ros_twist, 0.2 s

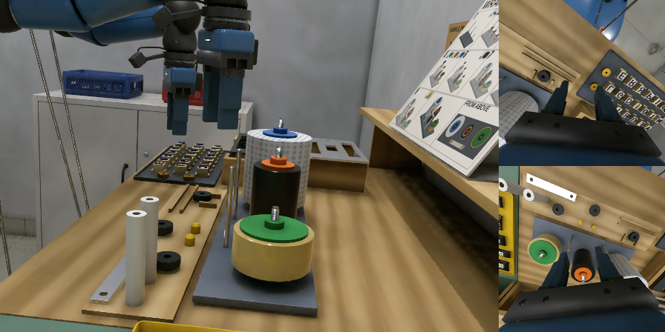R 444 -179 204, 0 0 -100, -49 87 0, 50. L 321 105 135, 0 0 -100, -40 92 0, 50. Base. Camera 525 -860 303, -5 97 -24, 99 7 8

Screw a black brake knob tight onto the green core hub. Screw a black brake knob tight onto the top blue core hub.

right_twist: {linear: {x: -0.082, y: -0.162, z: -0.054}, angular: {x: -0.01, y: -0.03, z: 0.70}}
right_gripper: {position: 0.050}
left_twist: {linear: {x: 0.090, y: -0.090, z: -0.022}, angular: {x: 0.01, y: 0.01, z: 0.68}}
left_gripper: {position: 0.050}
cmd_vel: {linear: {x: 0.000, y: 0.000}, angular: {z: 0.00}}
